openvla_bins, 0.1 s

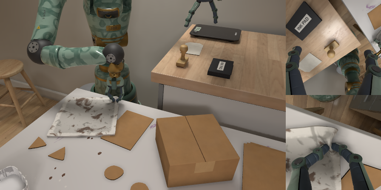R -92 17 805, -1 83 55, 100 1 -1, 1, tips 0 -11 94, 0 1 97. L 171 -213 668, -1 83 56, -93 20 -31, 83, tips 0 50 96, 0 -49 97. Camera 477, 1 -83 -56

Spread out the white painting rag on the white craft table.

128 128 128 128 128 128 0 128 123 130 128 132 131 128 128 128 128 128 128 255 128 128 128 128 128 128
